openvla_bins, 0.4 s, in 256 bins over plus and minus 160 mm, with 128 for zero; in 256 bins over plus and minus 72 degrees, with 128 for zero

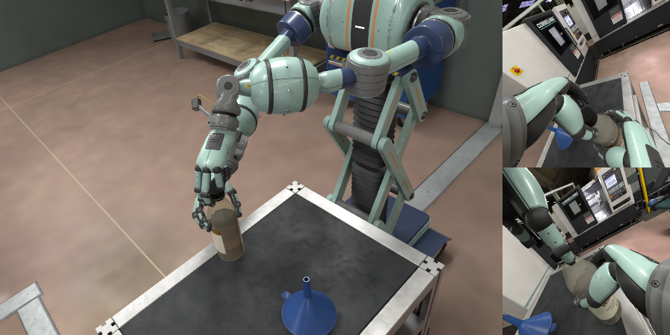R -66 118 920, 40 82 -41, -91 34 -22, 59, tips 15 11 124, 21 84 125, 4 85 125, -13 85 121. L -81 52 867, 9 84 53, 33 -53 78, 54, tips 15 -13 124, 23 -81 126, 6 -81 125, -10 -40 66. Camera 772, -13 -78 -62

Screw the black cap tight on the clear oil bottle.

128 128 128 128 128 128 119 128 128 128 128 128 128 128 128 128 128 128 128 128 129 127 128 126 127 111 128 124 128 128 134 128 128 133 128 128 128 128
